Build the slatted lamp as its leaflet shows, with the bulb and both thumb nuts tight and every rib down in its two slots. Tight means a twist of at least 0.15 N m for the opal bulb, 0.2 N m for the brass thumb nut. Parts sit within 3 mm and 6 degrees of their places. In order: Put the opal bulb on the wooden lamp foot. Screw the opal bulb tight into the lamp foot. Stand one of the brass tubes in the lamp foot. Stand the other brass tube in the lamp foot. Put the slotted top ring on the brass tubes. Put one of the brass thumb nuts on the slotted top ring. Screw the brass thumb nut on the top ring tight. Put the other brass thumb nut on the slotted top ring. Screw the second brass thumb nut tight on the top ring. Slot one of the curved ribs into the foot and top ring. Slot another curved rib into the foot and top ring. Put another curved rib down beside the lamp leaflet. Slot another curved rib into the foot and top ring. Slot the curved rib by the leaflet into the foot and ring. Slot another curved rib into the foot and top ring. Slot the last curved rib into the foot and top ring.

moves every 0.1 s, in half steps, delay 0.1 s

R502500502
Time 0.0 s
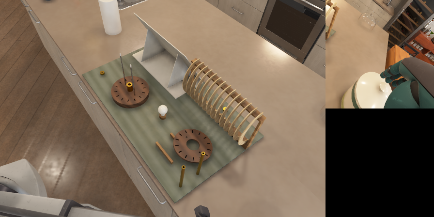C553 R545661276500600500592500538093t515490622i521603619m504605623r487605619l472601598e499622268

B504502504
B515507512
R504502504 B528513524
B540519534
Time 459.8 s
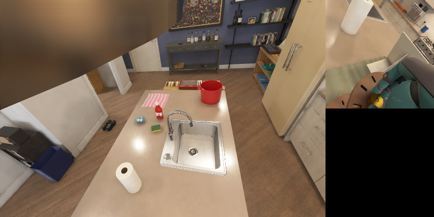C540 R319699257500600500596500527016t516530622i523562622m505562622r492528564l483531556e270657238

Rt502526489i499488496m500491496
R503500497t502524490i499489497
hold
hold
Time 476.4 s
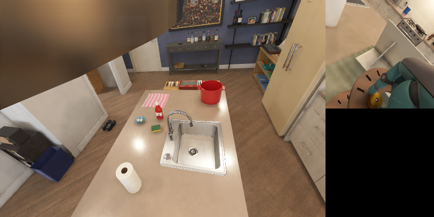C540 R319699257500600500600500502000t503535622i529557622m507534578r492530574l482531563e269657243

Ri493488496l500500501
Rt514511497i492487496
Rt515512495i492486495m499500502
Rt516513495i493486495
Rt517514494
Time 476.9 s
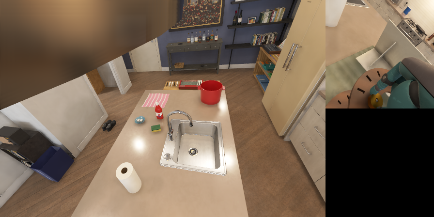C540 R319699257500600500600500502000t503534622i524559622m506534580r492530574l482531564e269657243

Rt517515494i494484495r500500501
hold
Rt517517494
Rt513498501i497503500l500500501
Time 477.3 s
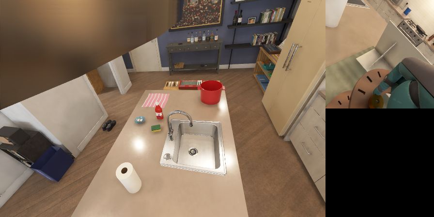C540 R319699257500600500600500502002t505530622i517561622m506534580r492530575l482531564e269657243

Rt512496501i498506501
Rt510495500i499506500
Rt500498500i504503501
Rt490501500i510499501
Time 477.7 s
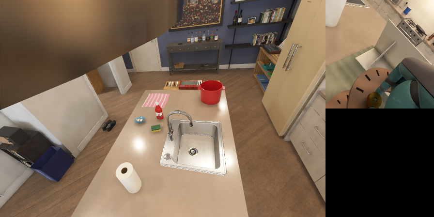C540 R319699257500600500600500502010t516526622i516567623m506534580r492530575l482531565e269657243

Rt485506500i514495500
Rt486508500i512493499
Rt495510499i505491498
Rt506513499i497487497
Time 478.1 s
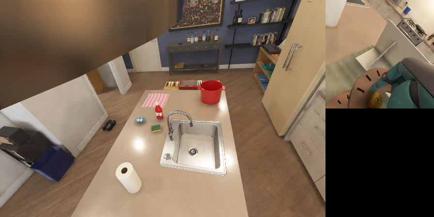C540 R319699257500600500600500502002t500531623i531562623m506534580r492530575l482531565e269657243

Rt513516497i491484495
Rt515512498
hold
Rt515512497
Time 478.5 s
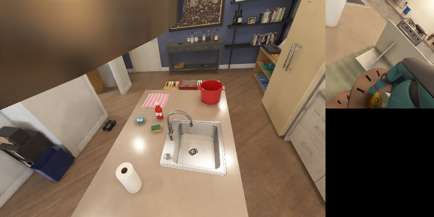C540 R319699257500600500600500502000t504534623i528558622m506535580r492530575l482531565e269657243

Rt515513495i494486495
Ri493485495
Rt515515494i492485495
Rt515516494
Rt515517493
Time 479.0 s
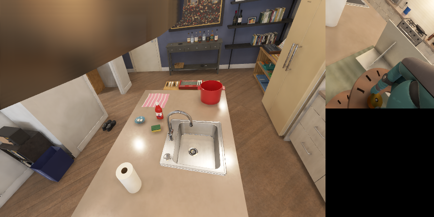C540 R319699257500600500600500502001t505532622i521561622m506534580r492530575l482531565e269657243

Rt516518493i498483494
Rt512517494i498484495
Rt511509497i497491498
Rt511498500i497501500
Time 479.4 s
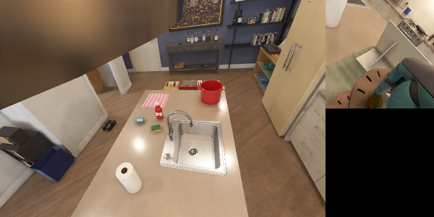C540 R319699257500600500600500502002t506531622i517562622m506534580r492530575l482531565e269657243

Rt511494500i498505500
hold
Rt503497500
Rt499499500i501502500
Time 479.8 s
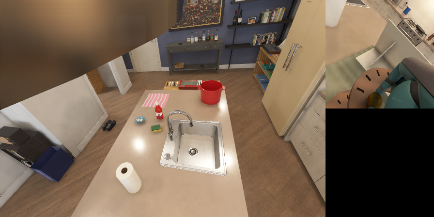C540 R319699257500600500600500502010t517525622i515567623m506534580r492530575l482531565e269657243

hold
Rt500501500i499500500
Rt500501500i499501500m500501505r500501502l500500502
Rr499501503l500501506
Rt499501500i500498500m500502506
Rt499504500i500494499
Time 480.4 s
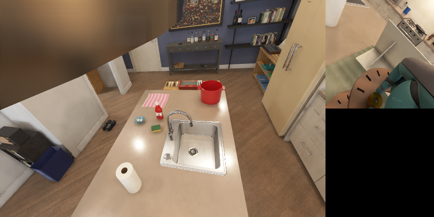C540 R319699257500600500600500502011t516526622i515568623m506535585r491531577l482532569e269657243

Rt500505500i501494499
Rt500505500
Rt500504499i500498500m500500499
Rt501511496i501491498m500499496r501499496l501500498
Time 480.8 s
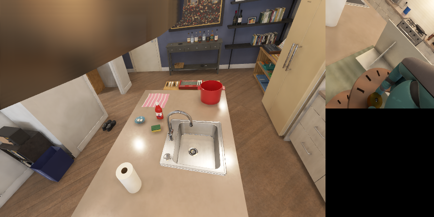C540 R319699257500600500600500502008t515528622i516565623m506536587r491532579l482532570e269657243

Rt501517493i502484496m500498496l501499496
Rt502517494i503483496m500498496r500499496l502499496
Rm501498496r500499496l502499496
Rm501498496r500499496l501499496
Rt501517494m501499496r500499496l501499496
